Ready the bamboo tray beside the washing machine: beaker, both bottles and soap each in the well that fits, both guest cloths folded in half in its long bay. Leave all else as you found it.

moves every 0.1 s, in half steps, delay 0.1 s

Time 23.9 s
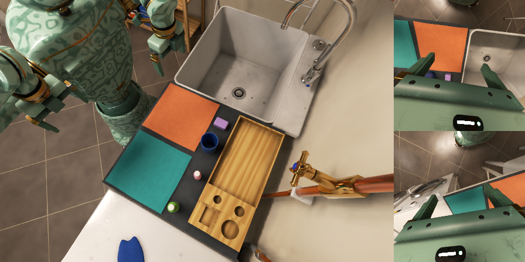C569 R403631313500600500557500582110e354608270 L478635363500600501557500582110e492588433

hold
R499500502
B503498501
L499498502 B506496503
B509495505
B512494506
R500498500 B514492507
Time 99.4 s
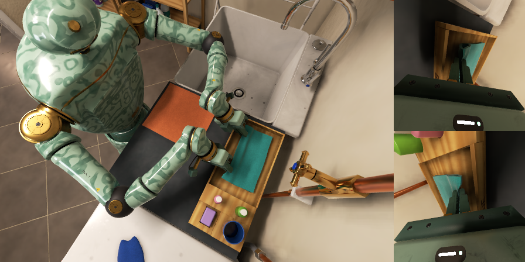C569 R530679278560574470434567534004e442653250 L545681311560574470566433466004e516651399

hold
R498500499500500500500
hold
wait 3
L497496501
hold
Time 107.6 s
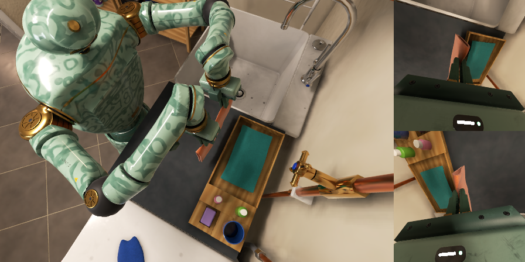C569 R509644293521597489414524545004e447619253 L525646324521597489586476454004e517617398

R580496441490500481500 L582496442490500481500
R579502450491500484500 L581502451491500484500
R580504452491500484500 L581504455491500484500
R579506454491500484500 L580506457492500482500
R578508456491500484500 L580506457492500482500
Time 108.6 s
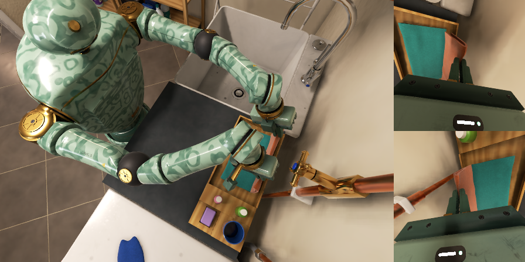C569 R550649268544587477423550540004e459630269 L566651299544587477577450460004e510627373

R484550509497500496500 L487548511498500495500
R475546514497500494500 L478548515497500494500
R469544515495500493500 L473544517497498494500
R466544516495500493500 L467544519497500494500
R465542518495500493500 L467542519496500491500
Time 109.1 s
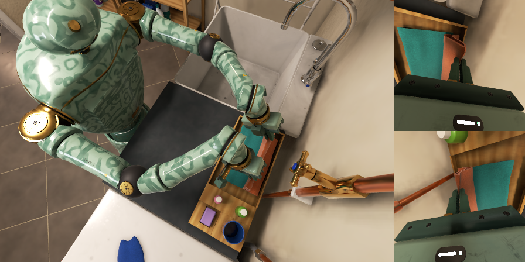C569 R546660270549584475426555538004e454641262 L562662301549584475574445461004e514637381

R464540519495500493500 L466540520496500491500
R464538521496500491500 L466538520496500491500
R464536521496500491500 L464538521496500491500
R462536520496500491500 L464538521496500491500
R464534519495500493500 L466534520496500491500
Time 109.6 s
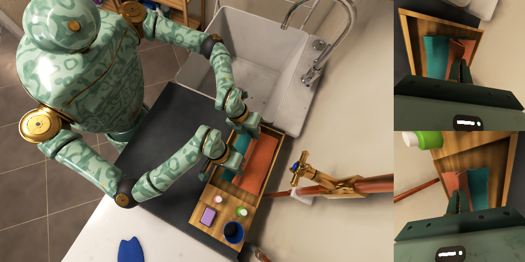C569 R535672275556578471431563536004e445655255 L551674306556578471569437464004e515649394

R468530517495500493500 L468528517497500494500
R481518510 L481518510
L494506503501498498500
hold
hold
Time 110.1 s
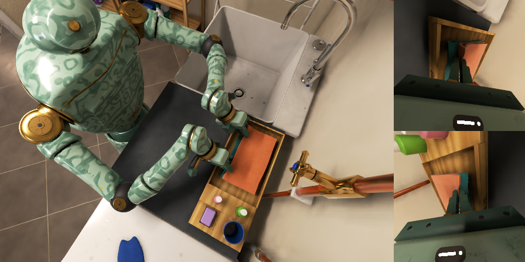C569 R530677278559575469434566534004e442659253 L546679309559575470566434465004e515653397

hold
hold
L499500502
L501500503
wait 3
R497498501498500499515 L499498502498500499515
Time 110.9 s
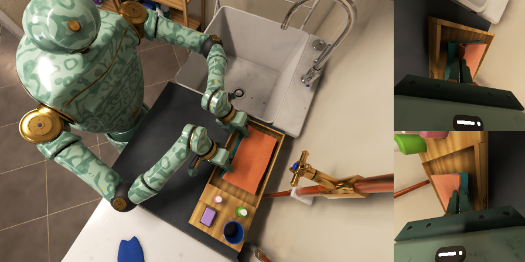C569 R530677278559575469434566534004e442659253 L546679309559575470566434465004e515653397

hold
R499500502500500500500
R500500500
R496496503503500504500 L495498502504500505500
R491494504507500513500e509482500 L491494504508500515500
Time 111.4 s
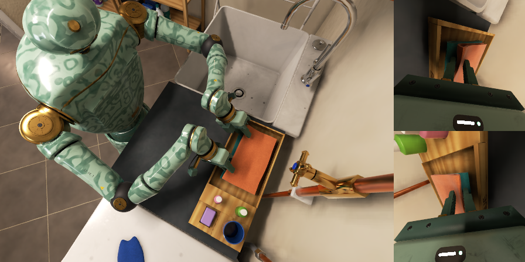C569 R530677278559575469434567534019e442659253 L547679310559574469566433466019e515653397

R487494507512500520500 L487492507509500521500
R484496509514500524500 L484496509512500525500
R484498509513502523500 L482500508512500525500
R485502508511502522500 L483500507511500522500
R487500507508500518500 L487500507509500516500
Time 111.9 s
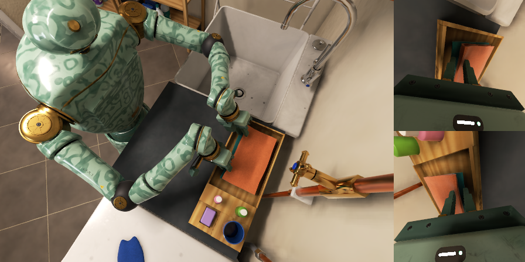C569 R527677280545586477424551540019e445654254 L543678311544586476577450460019e516649394

hold
hold
hold
R490476506 L490476506
R479452509 L479452514
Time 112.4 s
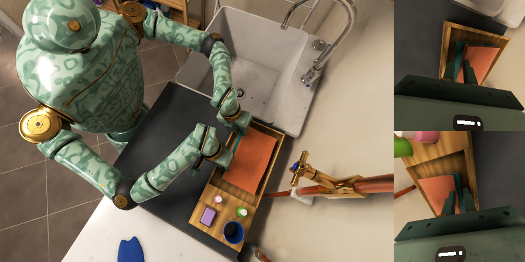C569 R525677281538590480420543542019e446652255 L542678312538590480580457458019e516647393

R466430509 L472430523
R458420507 L469420531501498503500
R456414506502500501500 L469412533
R454414505502500501540 L469414536502500501540
R457420504502500501540 L470420534502500501540
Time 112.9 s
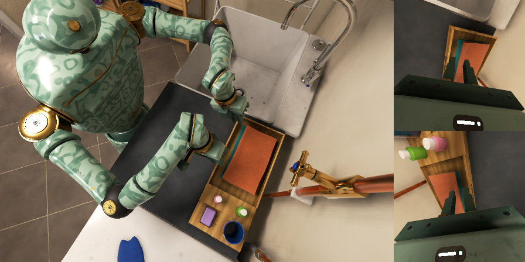C569 R515657283538590480420543541020e444635248 L534658319538590480581457459019e519631399

R461428504502502501540 L474428531502500501540
R467440503501502503517e487446491 L480440525500500500540
R474450502 L482452520500500500540
R486472501500500500500 L489472512502500501540
R493490501 L495490504502498501540
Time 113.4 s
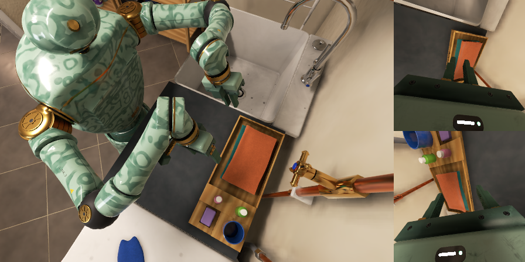C569 R507640283538591481420542542077e441622245 L528642326538590480580457458042e518618403

L500498500500498500519
hold
L499498502
hold
hold
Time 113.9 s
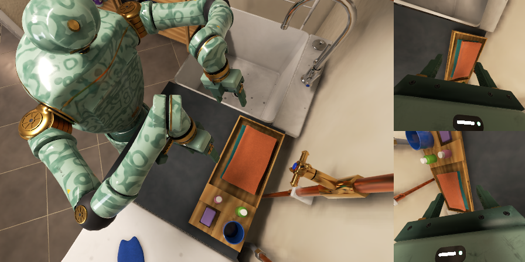C569 R506640283538591481420543542077e441622245 L528642326538591481581458459077e518618403

hold
hold
hold
hold
hold
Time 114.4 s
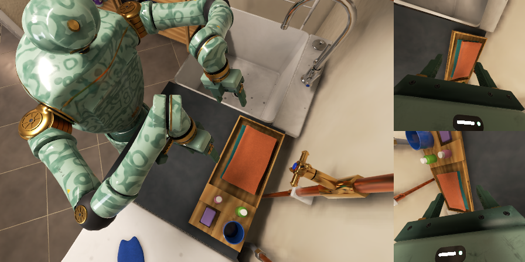C569 R506640283538591481420542542077e441622245 L528642326538591481581458459077e518618403

hold
hold
hold
hold
hold
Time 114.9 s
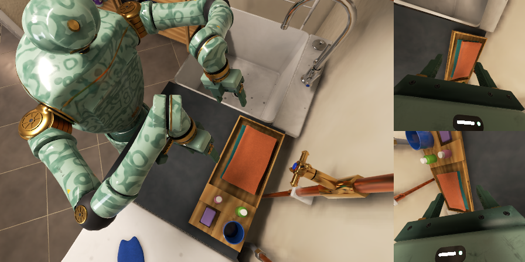C569 R506640283538591481420542542077e441622245 L528642326538591481581458459077e518618403

done
